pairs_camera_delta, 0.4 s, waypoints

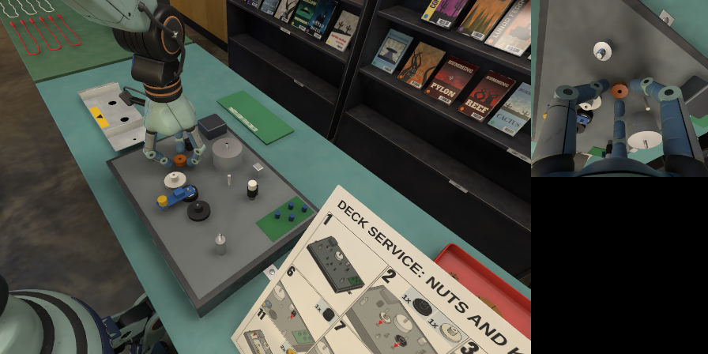R -180 -43 590, -6 66 75, 77 -44 45, 35, tips 0 -25 146, 22 13 146, -22 13 147. Base. Camera 1295, 6 -66 -75

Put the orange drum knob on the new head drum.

position x=-1 y=+5 z=+7 index index_x=+0 index_y=+0 index_z=+0 middle middle_x=+0 middle_y=+0 middle_z=-1 | base forward=+0 left=+0 turn_left=+0.0
